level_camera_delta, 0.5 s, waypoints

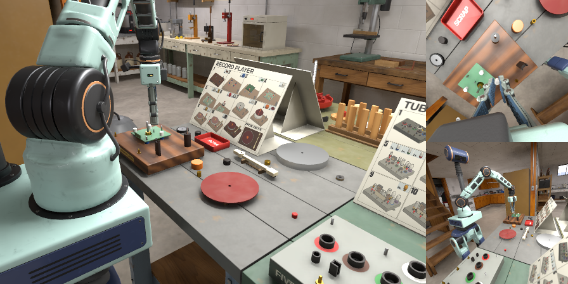R -196 349 995, 0 100 -1, 13 -1 -99, 13. Base. Camera 487, 0 40 92, 100 0 0

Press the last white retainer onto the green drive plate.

R467520512501500500487 B500500500
